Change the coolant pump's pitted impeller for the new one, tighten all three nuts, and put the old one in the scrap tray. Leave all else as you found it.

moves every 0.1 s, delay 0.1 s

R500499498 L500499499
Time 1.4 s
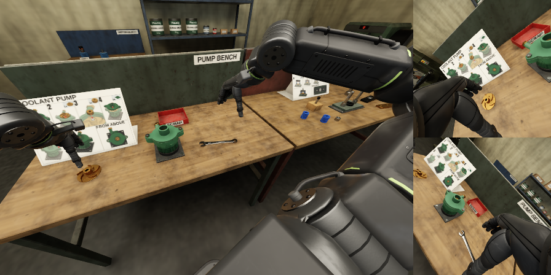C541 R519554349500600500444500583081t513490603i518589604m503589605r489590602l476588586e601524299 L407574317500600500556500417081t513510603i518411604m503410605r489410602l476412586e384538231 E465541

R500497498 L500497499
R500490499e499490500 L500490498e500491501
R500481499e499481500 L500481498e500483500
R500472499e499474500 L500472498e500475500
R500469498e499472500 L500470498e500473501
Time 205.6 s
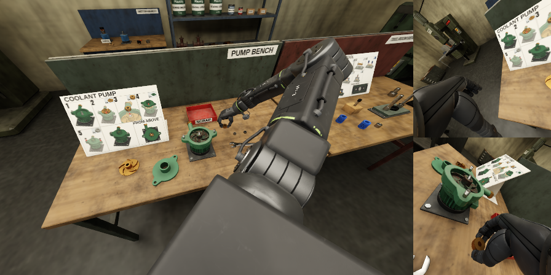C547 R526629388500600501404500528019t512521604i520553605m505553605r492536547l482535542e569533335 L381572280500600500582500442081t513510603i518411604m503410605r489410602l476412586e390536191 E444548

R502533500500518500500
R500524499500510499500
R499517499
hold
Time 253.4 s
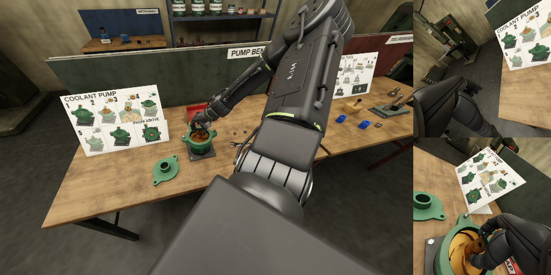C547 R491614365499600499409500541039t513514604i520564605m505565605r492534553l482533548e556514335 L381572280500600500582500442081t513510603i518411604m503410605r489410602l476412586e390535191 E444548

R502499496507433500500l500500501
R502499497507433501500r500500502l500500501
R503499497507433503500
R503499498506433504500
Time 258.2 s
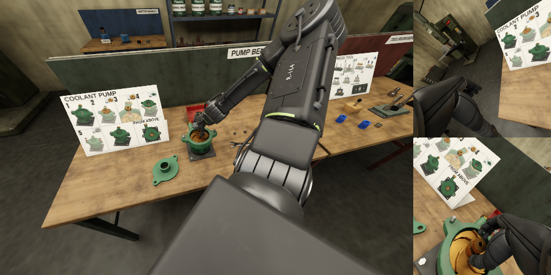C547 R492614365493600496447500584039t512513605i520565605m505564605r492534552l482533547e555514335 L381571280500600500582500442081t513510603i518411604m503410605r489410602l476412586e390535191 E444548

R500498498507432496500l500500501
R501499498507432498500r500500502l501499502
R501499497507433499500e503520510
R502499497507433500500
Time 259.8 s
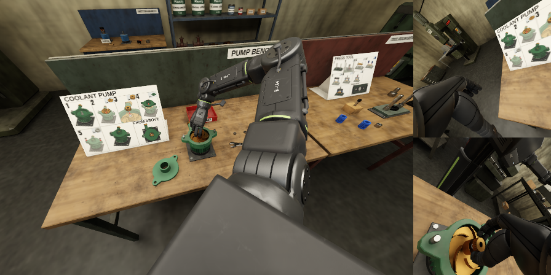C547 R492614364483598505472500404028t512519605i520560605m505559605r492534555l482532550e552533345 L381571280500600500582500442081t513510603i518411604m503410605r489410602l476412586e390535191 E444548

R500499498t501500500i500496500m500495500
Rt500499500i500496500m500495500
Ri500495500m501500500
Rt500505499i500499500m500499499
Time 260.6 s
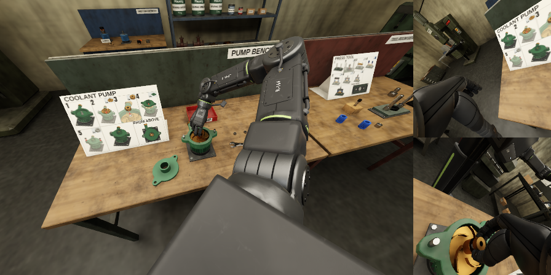C548 R492614364485599506461500408020t512522604i520555605m505554605r492534554l482533548e553533344 L381571280500600500582500442081t513510603i518411604m503410605r489410602l476412586e390535191 E444548

R498498497495564495500t502512497i499494498m500494498r500500498l501500498
R498498498494566496500t502514497i499494498r500500498
R498498499493567497500t502516496i499494498m500494498r500500498l500500498
R499498500493567499500t503517495m500495498r500500498l500500498
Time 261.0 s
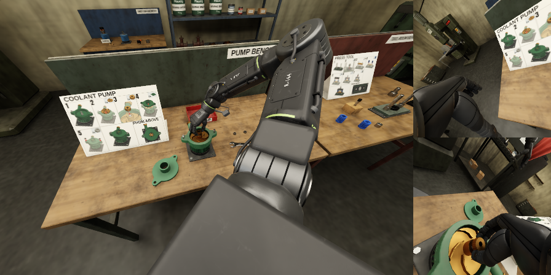C547 R491614364497600508410500457020t512521605i520554605m505552605r492534551l483533546e557524339 L381571280500600500582500442081t513510603i518411604m503410605r489410602l476412586e390535191 E444548

R500498500493567500500r500500498
R501498500493566501500r499500498l500501498
R502498500493566502500
R502499500494566504500
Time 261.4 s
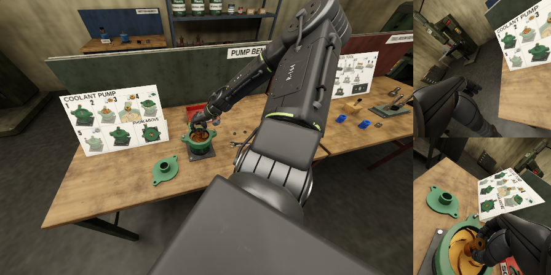C547 R491614365500600500406500533019t511521604i520554605m505552605r492533549l482533544e556515335 L381571280500600500582500442081t513510603i518411604m503410605r489410602l476412586e390535191 E444548

R502499499495567505500r500501499l500501499
R502499499496567506500e494508508
R503499498496566506500
R502499498498566507500e495526517
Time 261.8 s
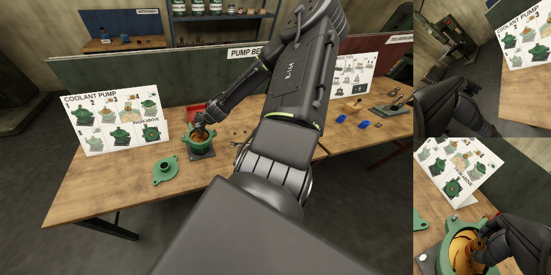C547 R492614365491600496457499590019t511521604i520554605m505552604r492534548l482534543e554513336 L381571280500600500582500442081t513510603i518411604m503410605r489410602l476412586e390535191 E444548

R502499497499565507500t505517496r500501499l500501500e494535520
R502499497500549505500
R501499498501529503500t505514497i499495499m500496499
Rt501506499i500498500m500498500
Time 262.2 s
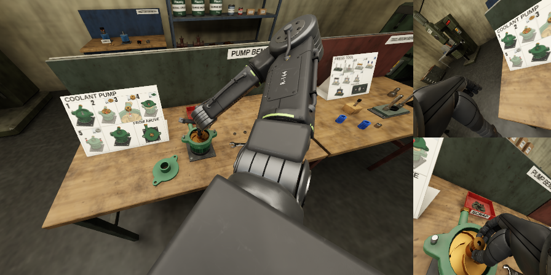C547 R493615365484599504523500597019t512521605i520554605m505552604r492535547l482535543e553523341 L381572280500600500582500442081t513510603i518411604m503410605r489410602l476412586e390535191 E444548

R500499499500503501500t499499500i500499500m500501500r500499501l500499500
R500499499500499500500t499499500i500501500m500501500
R500500499500496500500t499498500i500502500m500502500
R499499499500480498500t499498500m500503500e502488494
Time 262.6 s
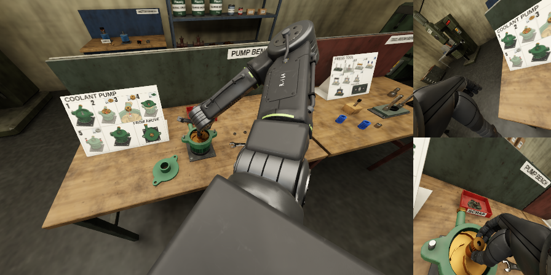C547 R493615365484599505528500596023t511519605i520555605m505553605r492534548l481535543e553525342 L381572280500600500582500442081t513510603i518411604m503410605r489410602l476412586e390535191 E444548

R498499500500460496500t500496500i500504500m500505500e504475487
R498498500501444494500t501494499i500507499m500509500r500500502l501499503
R499498499502436493500t501496500i500507500r500501504e502470483
R499498499503433493500t501498500m500506500r500500504l501499505
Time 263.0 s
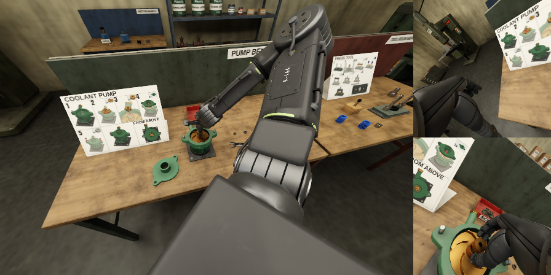C547 R492615365487599499483499599033t511515604i520561605m505561605r492534549l482534544e554519339 L381572280500600500582500442081t513510603i518411604m503410605r489410602l476412586e390535191 E444548

R500499498504433493500
R500499497505433494500i500501500r500500502l500500503
R500499497506433495500r500500502
R500499496507432496500
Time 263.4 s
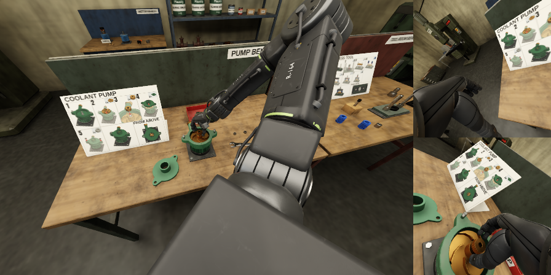C547 R491614365497600498418499558038t512514605i520564605m505565605r492534553l482533549e555513335 L381572280500600500582500442081t513510603i518411604m503410605r489410602l476412586e390535191 E444548

R501499496507432498500r500500502l500500501
R501500496507432500500
R502500497507433501500
R503500497507433503500e501534515
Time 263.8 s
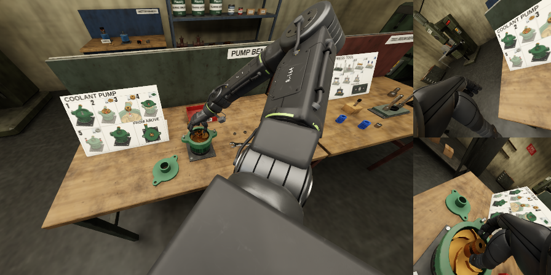C547 R491615364498600506404500473038t512514605i520564605m505565605r492534555l482533550e557520338 L381572280500600500582500442081t513510603i518411604m503410605r489410602l476412586e390535191 E444548

R503499498506433504500
R504499499505433505500
R504500500504435505500
R503500500503452504500
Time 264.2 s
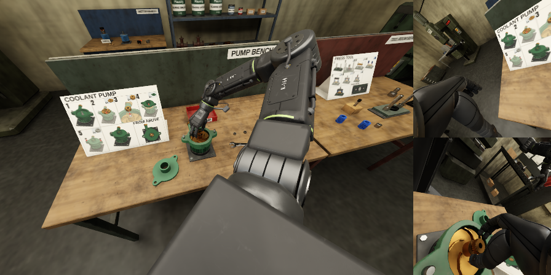C547 R492615363487599507451500413038t512514605i520564605m505565605r492534555l482533550e555532343 L381572280500600500582500442081t513510603i518411604m503410605r489410602l476412586e390535191 E444548

R502499499501474503500t501502500i500498500m500499500
Rt501506500i500495500m500496500
R501498498500499501500
R501498498500502500500t500505500i500495500m500496500
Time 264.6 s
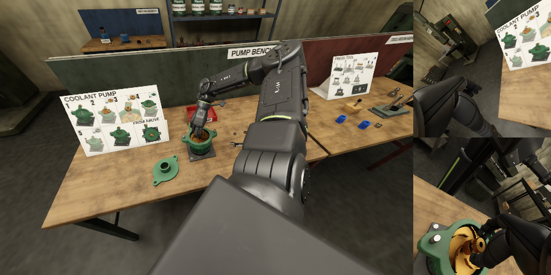C547 R492615363483598505473500404033t513517605i520561605m505562605r492534555l482533550e553534345 L381572280500600500582500442081t513510603i518411604m503410605r489410602l476412586e391535191 E444548

Rt500505500i500495500m501496500
R500499498500502500500t499500500i500495500m501496501
Rt500499500i500495500m500496501
Ri500495500m500495500
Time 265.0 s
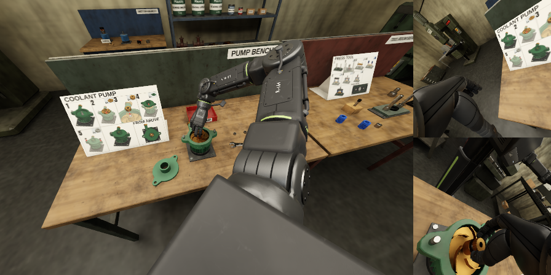C547 R492615363483598505470500404025t513519605i520555605m506558605r492534555l482533550e553534344 L381572280500600500582500442081t513510603i518411604m503410605r489410602l476412586e390535191 E444548

Ri500495500m500494500
Ri500499500m500494500
R500499499m500494500
Rt500507499i499496499m500498499
Rt500512497i499493498m500497497r500500498l500500498
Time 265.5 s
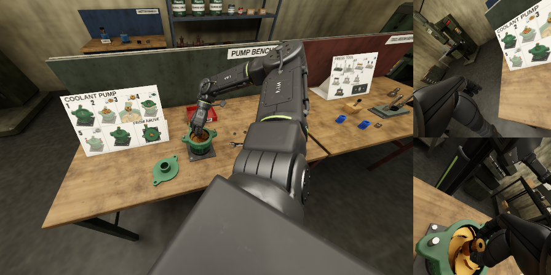C547 R492615363483598505470500405023t513518605i520553606m506552606r492534555l482533550e553534345 L381572280500600500582500442081t513510603i518411604m503410605r489410602l476412586e390535191 E444548

R500499499500508499500t501516496i499491497m499494496
R499499499499528497500t501512497i499493498m499495497r500500498l501500498e511491493
R498499498498548495500r500500498l501500498
R498498498496560495500i498492498r500500498
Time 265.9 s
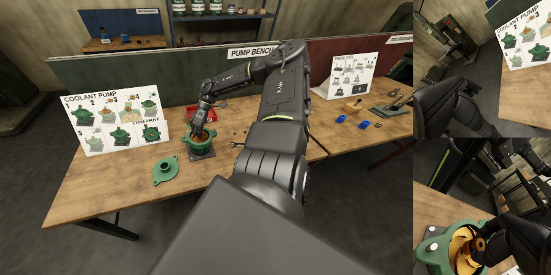C547 R492615363488599508447500415020t513520604i520552606m505552605r492534553l483533548e556532343 L381572280500600500582500442081t513510603i518411604m503410605r489410602l476412586e390535191 E444548

R498498499495565496500t501513497m500495498r500500498l500500498
R499499500494566497500t501516496i498492497m500495498r500500498l500500498
R500499501493567498500t502517496i499492497m500495498r500500498
R501499501493566499500r500500498l500500498
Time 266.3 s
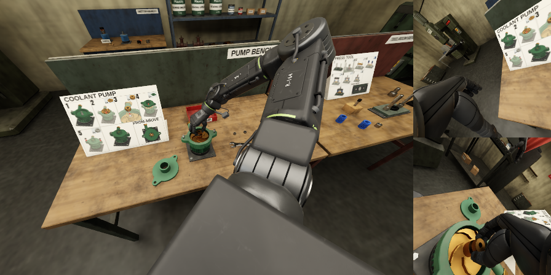C547 R491615364497600507406500467019t511519604i520551605m505551604r492534550l482533545e558524339 L381571280500600500582500442081t513510603i518411604m503410605r489410602l476412586e390535191 E444548

R501498501493566500500r499500498
R502499501493566502500l500501499
R502499500493566503500
R503499499494566504500t504517496r500501499l500501499
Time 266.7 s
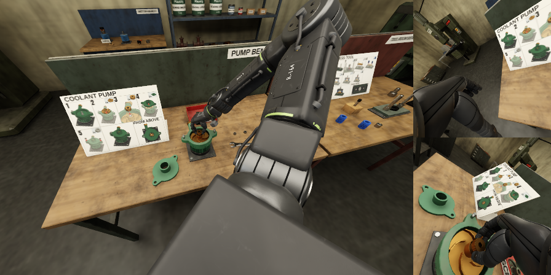C547 R491615365499600499410499543019t511520604i521551605m505551604r491534548l482534544e556514335 L381572280500600500582500442081t513510603i518411604m503410605r489410602l476412586e390535191 E444548

R503499498495566505500e488499505
R503499498496566506500
R503499497498566507500e492518514
R503499496499566507500e492528518
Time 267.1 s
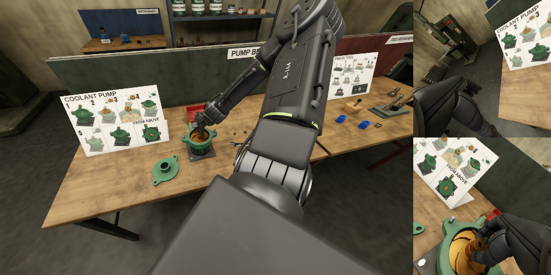C547 R492615365489599497476500597019t512520604i521552605m505552605r492535548l482534543e553515337 L381572280500600500582500442081t513510603i518411604m503410605r489410602l476412586e390535191 E444548

R503499496500558506500t504516496i497490497m500494498r500501499l500501500e492531518
R502499496500538504500e494524513
R501499497500519502500t502509498i498494498m500496499
R500499498500506501500t499501500i500498500m500499500r500499500l500499500
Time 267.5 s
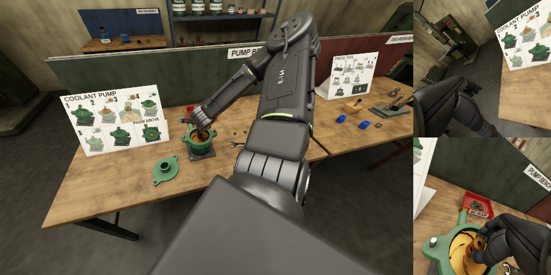C547 R493615365484599505526500597019t513521605i520553606m505552605r492536547l482535543e551521341 L381572280500600500582500442081t513510603i518411604m503410605r489410602l476412586e391535191 E444548

R500499498500500500500t499499500i501500500m500501500r500499501
R500499498500498500500t499498500i501501500m500502500
R499500499500490499500t499498500i500501499m500502500
R499499500500470497500t499497500i500502499m500503500e504484491
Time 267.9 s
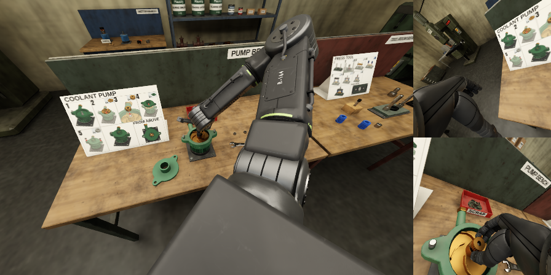C547 R493615365484599505527500596023t512519605i521555606m505554605r492535548l481534543e551523342 L381572280500600500582500442081t513510603i518411604m503410605r489410602l476412586e390535191 E444548

R498499501500451495500t500494500i500510499m500509500r500500502l501500501
R498498500501439494500i499510500m500510500r500498503l501499503e505471483
R499498499502435493500t501497500r500499505
R499498498504433493500t501500500r500500503l500499505
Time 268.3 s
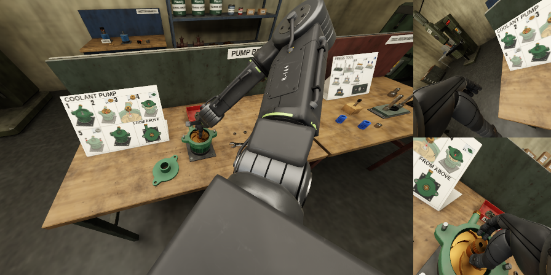C547 R492615365489599497473500596037t512514605i521563605m505563605r492534550l482534545e553516338 L381572280500600500582500442081t513510603i518411604m503410605r489410602l476412586e390535191 E444548

R499498498505433494500r500500502
R500498497506432495500r500500502
R501499497506433496500
R501499497507433497500r500500502l500500501
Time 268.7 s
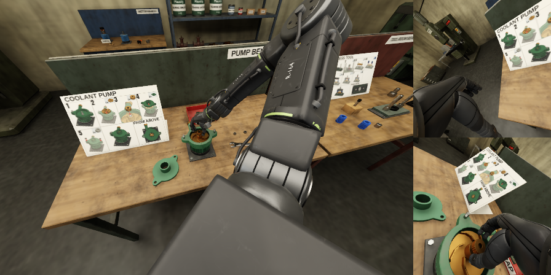C547 R491614365498600498413499549038t513514605i520565606m505565605r492533553l482533549e555513335 L381572280500600500582500442081t513510603i518411604m503410605r489410602l476412586e390535191 E444548

R501499497507433499500e508525510
R502499497507432500500
R503500497507433502500
R504500497507433503500
